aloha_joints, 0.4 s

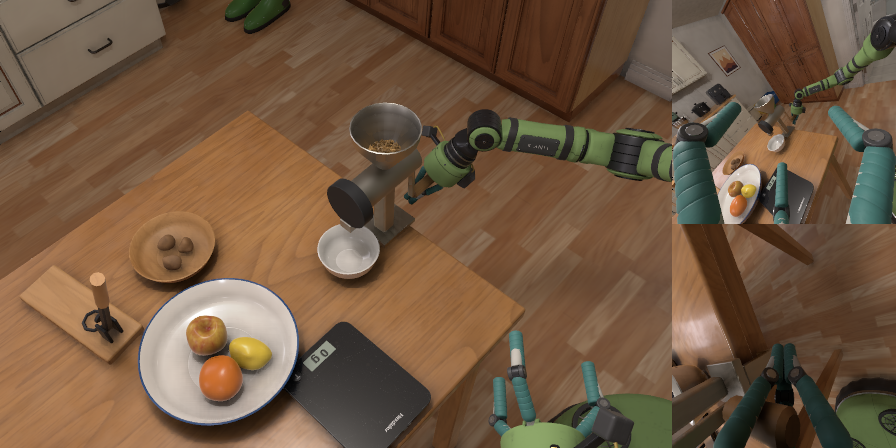R joints 13 50 0 79 -123 62 29, 546 -504 -19, 58 3 -82, -51 -76 -39, 2. L joints 58 26 -9 91 -62 88 -37, 475 85 416, -10 -99 -7, -99 10 -3, 102. Torso joints 630. Camera 663 406 1100, 3 -60 -80, -100 0 -5
[1.019, 0.446, -0.151, 1.585, -1.081, 1.541, -0.637, 1.00, 0.233, 0.880, 0.005, 1.371, -2.150, 1.078, 0.503, 0.02, 0.630]

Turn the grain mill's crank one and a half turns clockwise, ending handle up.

[1.018, 0.448, -0.148, 1.589, -1.078, 1.542, -0.635, 1.00, -0.027, 0.957, 0.195, 1.802, -2.026, 1.354, 0.822, 0.00, 0.630]
